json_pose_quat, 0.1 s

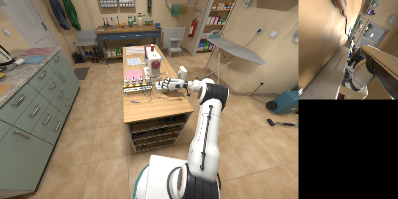R 826 136 76, 77 59 -25, -61 80 3, 12, tips 25 43 155, 25 90 156, 9 61 105, -14 57 94, -30 56 85. Camera 22 169 686, 67 11 -74, 16 -99 0
{"arm": {"position": [0.826, 0.136, 0.076], "rotation": [0.576, -0.242, 0.752, 0.209], "gripper": 0.012, "thumb": [0.025, 0.043, 0.155], "index": [0.025, 0.090, 0.156], "middle": [0.009, 0.061, 0.105], "ring": [-0.014, 0.057, 0.094], "little": [-0.030, 0.056, 0.085]}}

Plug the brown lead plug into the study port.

{"arm": {"position": [0.807, 0.119, 0.090], "rotation": [0.572, -0.251, 0.753, 0.208], "middle": [0.009, 0.062, 0.106]}}
